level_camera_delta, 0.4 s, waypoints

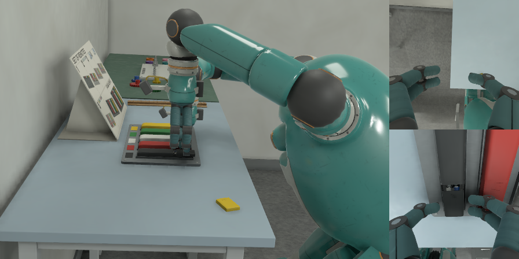R 2 512 1452, 0 100 -2, -6 2 100, 47, tips 0 -33 129, 12 31 131, -12 31 131. L -12 336 999, 0 100 0, -5 0 100, 47, tips 0 33 130, 12 -31 131, -12 -32 131. Base. Camera 537, 2 29 96, 100 -6 0

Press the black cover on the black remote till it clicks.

R536501501501501500501t500499500i500500500m500500500 L500500500500500500501t500499500i500500500m500500501 B500500500
